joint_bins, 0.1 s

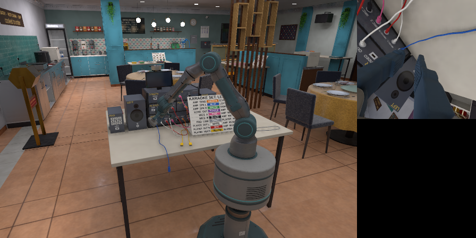R joints -61 26 113 -74 35 73, 441 453 941, 68 9 -73, -58 68 -45, 24. Torso joints 107. Base. Camera -1010 593 1511, 92 -18 -36, -19 -98 -1

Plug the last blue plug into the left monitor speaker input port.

124 125 131 130 131 118 69 128 128 128 128
